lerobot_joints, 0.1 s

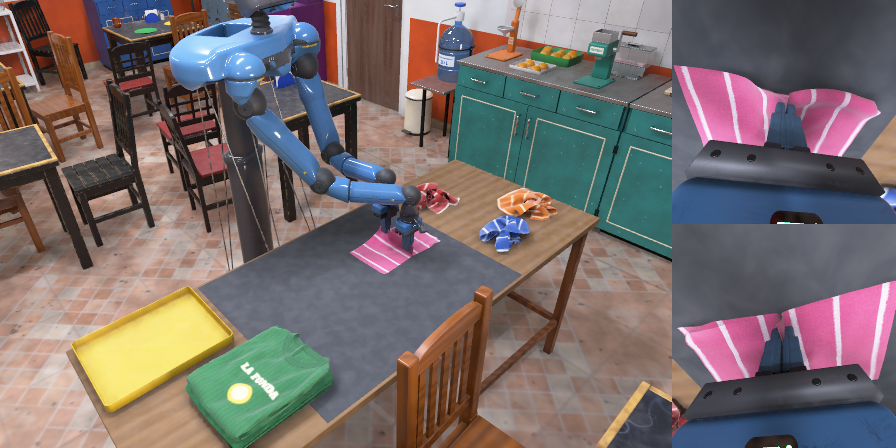R joints -14 33 55 0 -89 -136, 610 -88 831, 0 0 -100, -50 -87 0, 6. L joints -30 21 78 0 -98 0, 505 -31 851, 2 -1 -100, 51 86 0, 2. Torso joints 720. Base. Camera 971 -1606 1981, -33 76 -56, 93 37 -3
{"right_j1.pos": -13.6, "right_j2.pos": 33.1, "right_j3.pos": 55.4, "right_j4.pos": 0.0, "right_j5.pos": -88.6, "right_j6.pos": -136.4, "right_grip.pos": 6, "left_j1.pos": -30.1, "left_j2.pos": 21.4, "left_j3.pos": 77.9, "left_j4.pos": -0.1, "left_j5.pos": -98.0, "left_j6.pos": -0.3, "left_grip.pos": 2, "t1.pos": 719.6, "forward.pos": 0.0, "left.pos": 0.0, "turn_left.pos": 0.0}

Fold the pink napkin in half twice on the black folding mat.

{"right_j1.pos": -13.6, "right_j2.pos": 33.1, "right_j3.pos": 55.4, "right_j4.pos": 0.0, "right_j5.pos": -88.6, "right_j6.pos": -136.4, "right_grip.pos": 7, "left_j1.pos": -30.1, "left_j2.pos": 21.4, "left_j3.pos": 77.9, "left_j4.pos": -0.1, "left_j5.pos": -98.1, "left_j6.pos": -0.3, "left_grip.pos": 1, "t1.pos": 719.6, "forward.pos": 0.0, "left.pos": 0.0, "turn_left.pos": 0.0}
